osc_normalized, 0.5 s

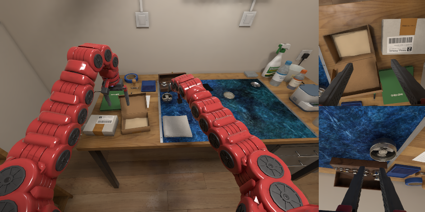R 879 -112 838, 69 5 -72, -8 100 -1, 29. L 691 181 910, 7 0 -100, 0 100 0, 80. Camera 168 -2 1378, 73 -3 -69, -4 -100 0

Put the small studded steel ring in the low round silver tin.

[-0.336, -0.452, -0.003, 0.025, 0.084, -0.070, -0.04, 0.000, 0.001, 0.000, 0.000, 0.000, 0.000, -1.00]
